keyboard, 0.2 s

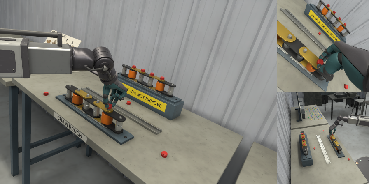R -45 351 741, 0 100 0, 52 0 85, 16, tips 15 29 122, 23 60 122, 7 59 123, -8 28 64, -17 31 57. Base. Camera 1311, 7 35 94, 98 -21 0

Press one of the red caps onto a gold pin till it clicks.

> d1 f7 x15
